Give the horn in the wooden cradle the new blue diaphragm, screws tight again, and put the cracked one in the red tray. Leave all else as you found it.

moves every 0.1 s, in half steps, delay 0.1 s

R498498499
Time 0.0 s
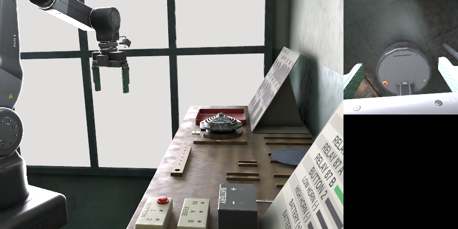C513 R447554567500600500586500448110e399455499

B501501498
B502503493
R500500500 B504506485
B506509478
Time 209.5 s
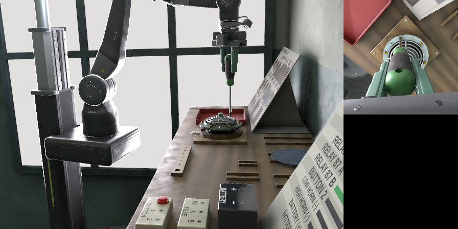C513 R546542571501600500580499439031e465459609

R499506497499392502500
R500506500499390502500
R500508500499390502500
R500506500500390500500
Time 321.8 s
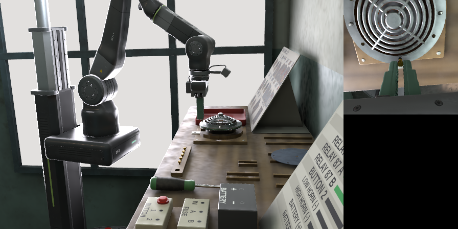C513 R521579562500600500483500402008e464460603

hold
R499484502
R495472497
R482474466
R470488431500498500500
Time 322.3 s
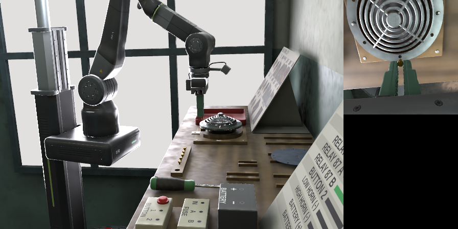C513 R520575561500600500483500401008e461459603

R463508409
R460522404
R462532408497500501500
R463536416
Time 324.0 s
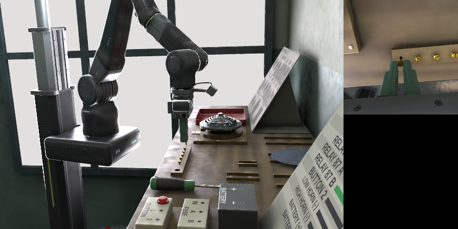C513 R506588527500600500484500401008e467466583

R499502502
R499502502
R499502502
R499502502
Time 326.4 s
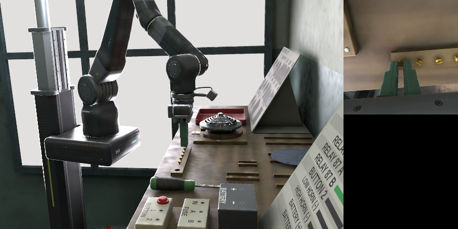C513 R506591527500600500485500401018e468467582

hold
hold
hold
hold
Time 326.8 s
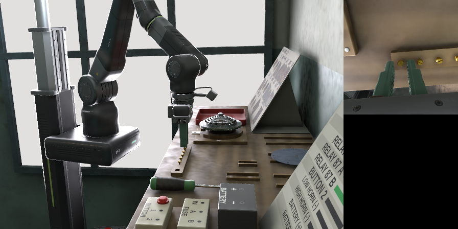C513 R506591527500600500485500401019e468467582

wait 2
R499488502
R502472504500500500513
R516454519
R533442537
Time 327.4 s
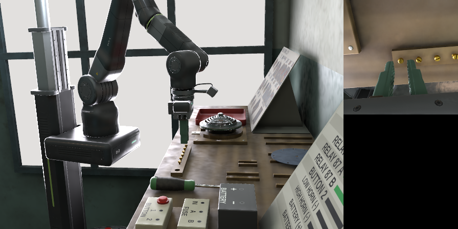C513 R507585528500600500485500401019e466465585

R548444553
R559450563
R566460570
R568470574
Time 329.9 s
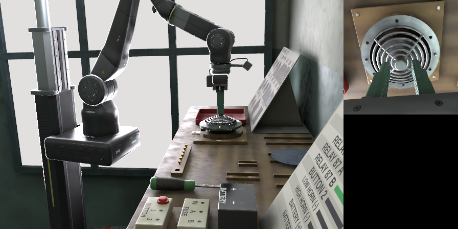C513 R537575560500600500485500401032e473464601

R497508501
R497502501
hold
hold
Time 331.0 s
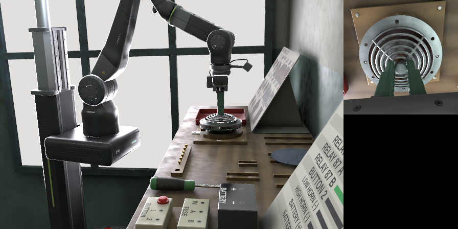C513 R538573560500600500485500401016e473464601

R567476463
R591496446
R604508441
R609510444499502497500
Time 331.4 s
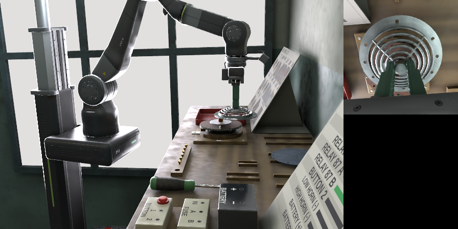C513 R555569551499600500485500401016e487474595

R611516455
R609526469
R597542480
R578550486
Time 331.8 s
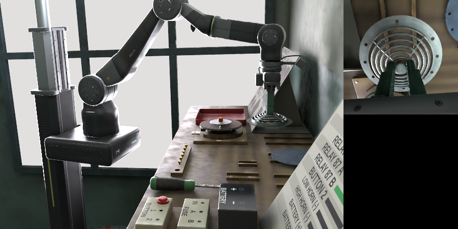C513 R580574542500600500484500401016e505494588

R548544494
R520532499
R504526501
R499524502
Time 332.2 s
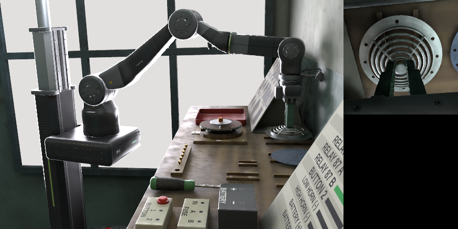C513 R589583540500600500484500401016e511503586

R499514502
hold
hold
R497498501500500500515
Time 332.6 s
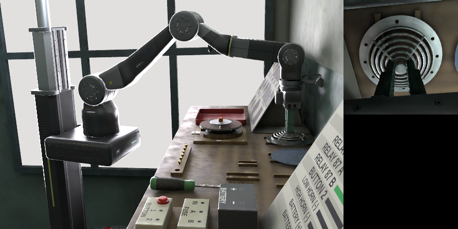C513 R589586540500600500484500401016e512503586

hold
hold
hold
hold
hold
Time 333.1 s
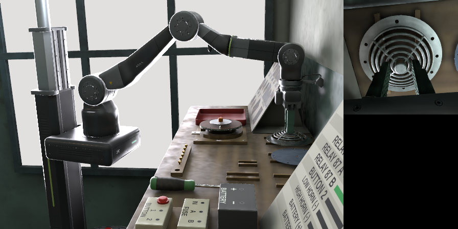C513 R589586540500600500484500401031e512503586

R499484502
R492468504
R463460515
R432460528
R410462535
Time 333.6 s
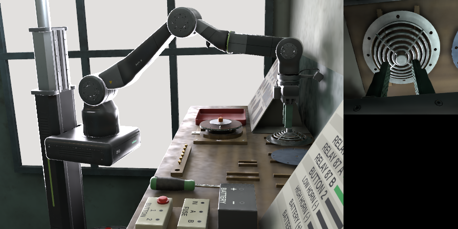C513 R583580542500600500484500401031e505492589

R401470541
R395476542
R393480542
R394486544
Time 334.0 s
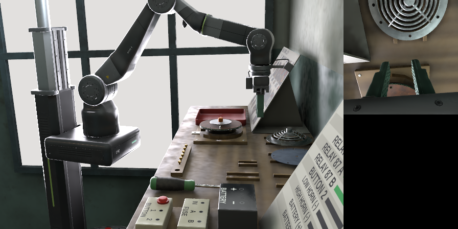C513 R561574551501600500484500401031e487474596

R399492544
R416498537
R437504524
R466508510
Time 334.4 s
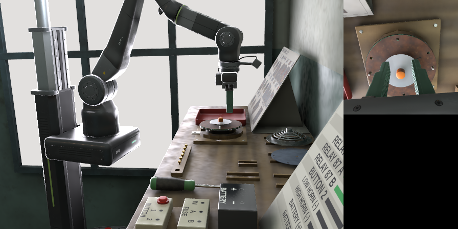C513 R541573559501600500484500401031e474464601

R489508502
hold
hold
hold
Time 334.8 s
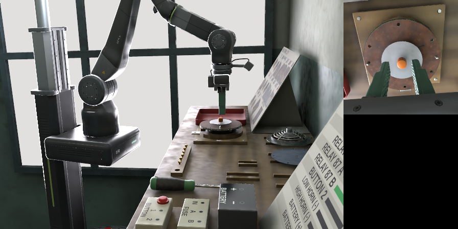C513 R539574560500600500484500401031e474464601

R497518501
R497538501
R498538499
R500524500500500500477
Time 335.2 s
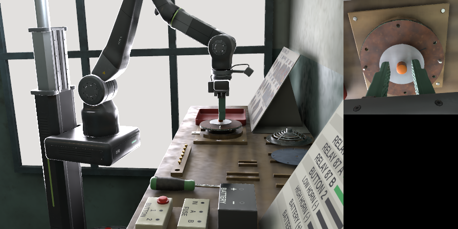C513 R539581560500600500484500401031e477466600

R499512502
hold
hold
hold
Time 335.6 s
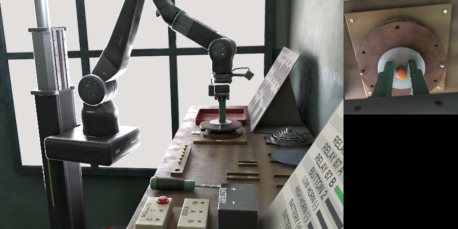C513 R539582560500600500484500401015e478467600

hold
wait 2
R497504501501500506500
R497502501502500511500
R497502501501500513500
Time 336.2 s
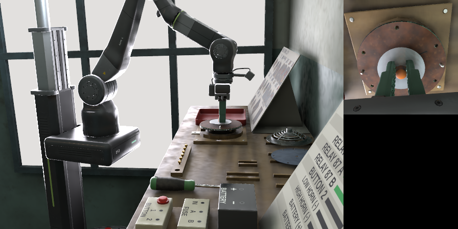C513 R539582560496600501484500401015e479467599

R497500501501500513500
R496496499
R496492499500500500500
R496484499498500489500
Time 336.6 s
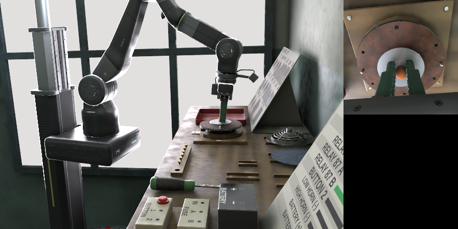C513 R539581560491600501484500401015e480468599

R497478501496500481500
R497482501497500486500
hold
hold
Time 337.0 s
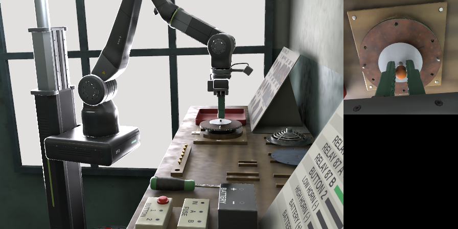C513 R538578560500600500484499401015e475465600

hold
R499492502
R495484497
R483484469
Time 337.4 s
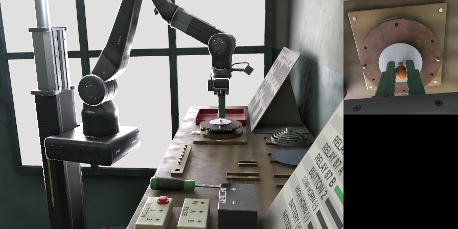C513 R538577559500600500484499401015e475465601

R464490439
R452500418
R445512411
R448540418
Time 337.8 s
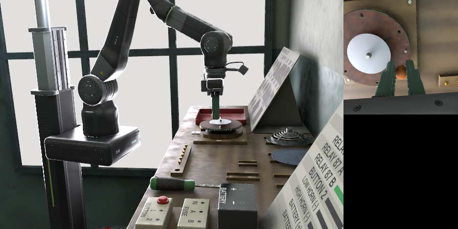C513 R529577542500600500484500401015e472465593

R457562432
R471568451
R482560470
R489544488
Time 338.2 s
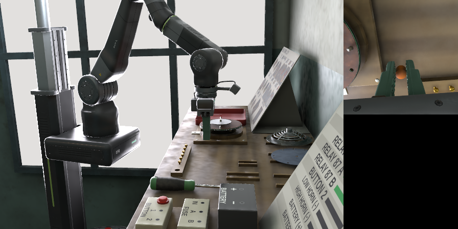C513 R522591531500600500484500401015e476471583

R497530498
R499514502
hold
hold
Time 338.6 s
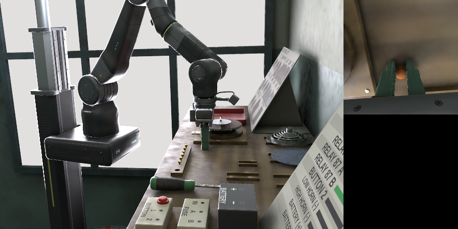C513 R522595530500600500484500401015e478473581

hold
R499500502500500500515
hold
hold
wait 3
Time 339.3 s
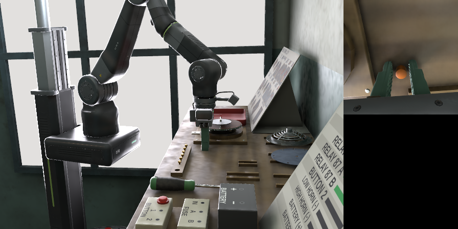C513 R522595530500600500484500401030e478473581

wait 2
R501480503
R502460501
R500448500
R500448500
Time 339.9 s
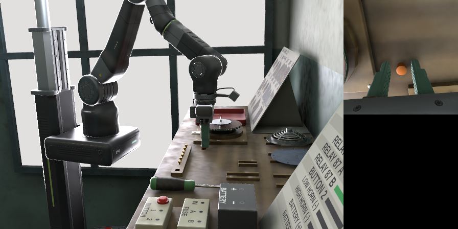C513 R522590530500600500484500401030e475470584

R499448502
R502450508500500500540
R517460536501500498540
R531472570500500500540
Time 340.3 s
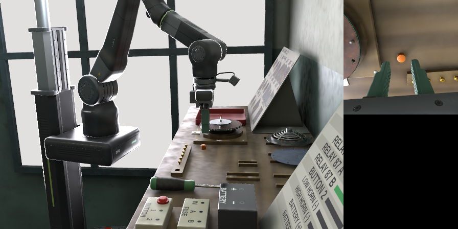C513 R523579531500600500484500401030e471466588

R545484597500500500540
R551496609500500500540
R547502598500500500526
R537504577
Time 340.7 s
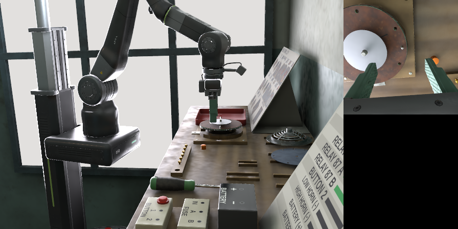C513 R533576552500600499484499401088e473464599

R521508544
R507508515
R500504500
hold
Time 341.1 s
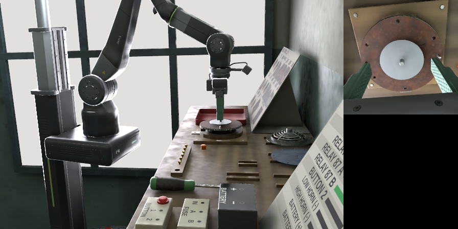C513 R537578560500600499484499401088e474465601

hold
hold
R497512501
R498524499
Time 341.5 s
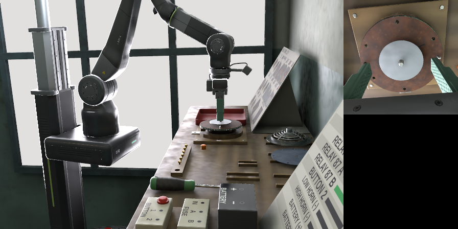C513 R537579560500600500484500401088e475465601

R500524500
R499516502500500500478
R499508502
R499502502
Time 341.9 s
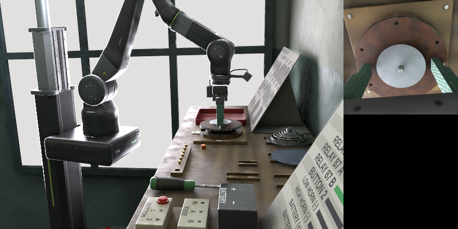C513 R537583560500600500484500401088e477466600

hold
hold
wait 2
R498498499500500500493
R498498499500500500504
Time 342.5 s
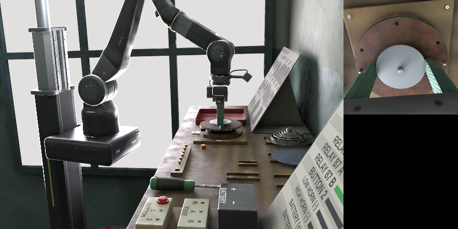C513 R537583560500600500484500401071e477466600

hold
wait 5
R499482502
R496464502
R496456502
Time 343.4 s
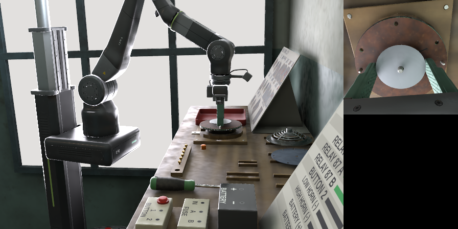C513 R537581560500600500484500401071e475465601

R499460494
R503478468
R507494437
R512502409
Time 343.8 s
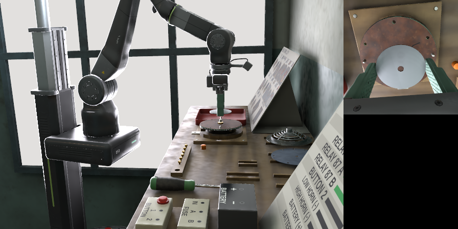C513 R538574555500600500484500401071e475466598

R514504388
R514506378
R516506375
R517510378
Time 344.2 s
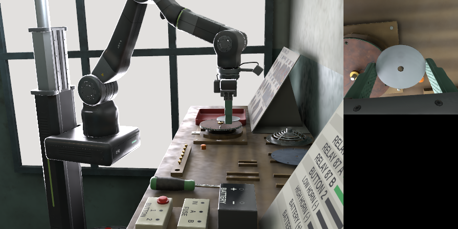C513 R542575530499600500484500401071e483475583

R516518382
R514532388
R513546397
R509554421
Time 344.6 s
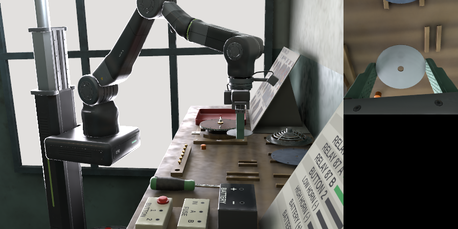C513 R545581504499600501484500401071e490490567

R505552447
R501542474
R500532493
R499516502
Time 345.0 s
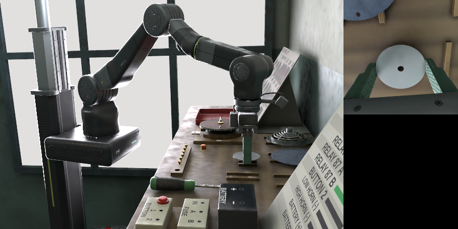C513 R546592493500600500484500401071e493499560

hold
hold
hold
R501498503
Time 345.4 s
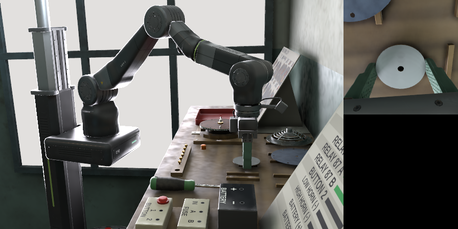C513 R546594493500600500484500401071e493499560

hold
R499498504
R501498506
hold
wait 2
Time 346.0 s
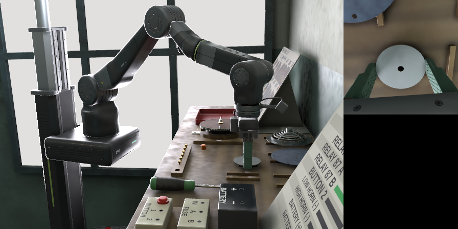C513 R547594494500600500484500401071e494499561

R499498502500500500515
hold
hold
hold
hold
